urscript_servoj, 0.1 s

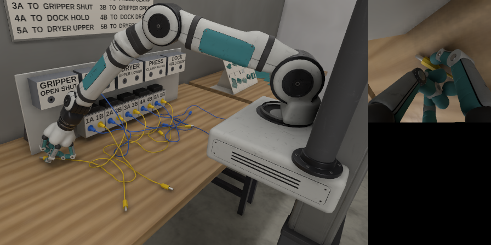R joints -21 70 69 -141 -16 -19, 753 312 17, 38 33 -87, -92 -1 -40, 31, tips 0 29 99, 15 -5 146, 16 22 108, -9 12 146, 14 5 119. Torso joints 784. Base. Camera -81 675 593, 51 -74 -45, -80 -60 9
servoj([-0.3663, 1.2191, 1.2094, -2.4581, -0.2725, -0.3310])
rq_move(204)
set_thumb([0.000, 0.029, 0.099])
set_index([0.015, -0.005, 0.146])
set_middle([0.016, 0.022, 0.108])
set_ring([-0.009, 0.012, 0.146])
set_little([0.014, 0.005, 0.119])
set_torso([0.784])
set_base([0.000, 0.000, 0.0000])

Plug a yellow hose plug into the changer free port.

servoj([-0.3664, 1.2232, 1.2058, -2.4585, -0.2726, -0.3305])
rq_move(231)
set_thumb([0.000, 0.028, 0.100])
set_index([0.002, 0.000, 0.141])
set_ring([-0.001, 0.001, 0.141])
set_little([0.016, 0.005, 0.116])
